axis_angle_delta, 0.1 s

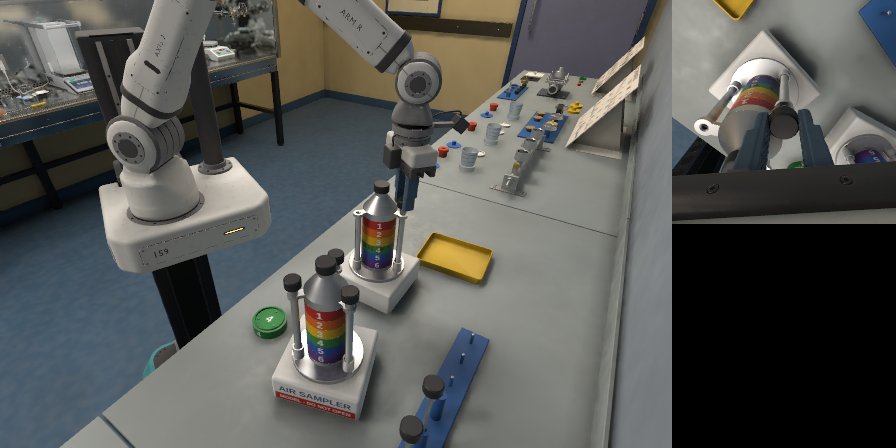R 415 387 241, -1 0 -100, 97 -24 0, 25. Base. Camera 895 -47 613, -72 42 -56, 51 86 0

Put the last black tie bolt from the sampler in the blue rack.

position: -0.1 0.1 0.2; rotation: 0.01 -0.01 1.00 30.0; gripper: 2.0
base: 0.0 0.0 0.0
